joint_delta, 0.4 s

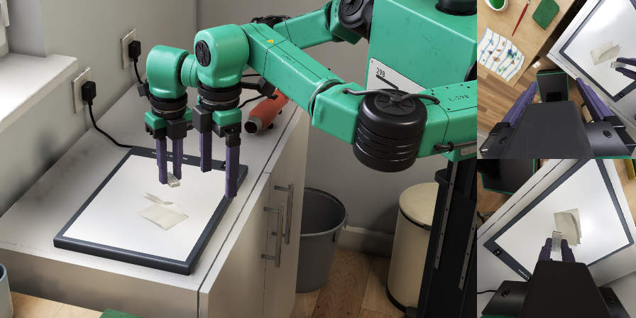R joints 31 57 -35 113 64 -101 -55, 442 -288 96, 0 0 -100, 100 7 0, 19. L joints 88 4 -82 87 87 -98 83, 444 -84 204, 0 0 -100, 0 -100 0, 80. Torso joints 780. Camera 969 920 896, -42 -75 -50, -88 47 3

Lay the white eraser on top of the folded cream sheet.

R562411416405447524351496 L500498500499500500501500
